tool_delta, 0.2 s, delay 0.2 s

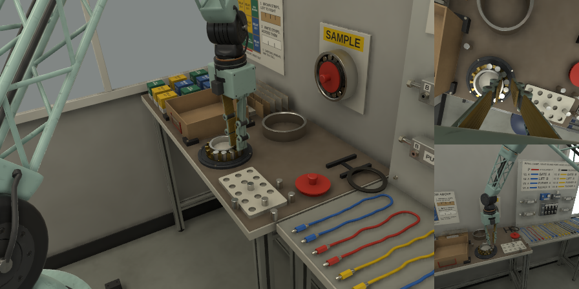R 0 578 1019, 0 100 0, 56 0 -83, 27. Camera 646, -5 50 87, 99 11 0

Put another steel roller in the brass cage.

R474552486500500500504
